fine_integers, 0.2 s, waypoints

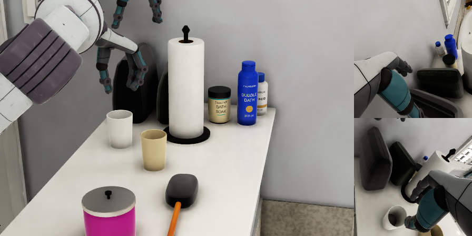R 680 -75 182, 0 0 -100, 100 0 0, 46, tips 22 25 154, 30 91 155, 6 91 155. L 842 122 298, 0 0 -100, -100 0 0, 119, tips 21 13 152, 30 -130 154, 6 -130 154. Camera 17 -1432 687, 49 79 -37, 85 -53 -1
67981,-7456,18185,22221,22204,-9,4583,2153,2502,15361,2966,9124,15477,576,9126,15483,84182,12162,29839,22207,-22209,11,11900,2136,1349,15194,2994,-12957,15361,577,-13008,15449

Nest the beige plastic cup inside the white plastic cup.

67816,-11444,17785,22214,22219,-1,6424,2153,1402,15361,2966,10124,15477,576,10126,15483,84178,12037,29849,22211,-22215,0,11900,2136,1349,15194,2994,-12957,15361,577,-13008,15449
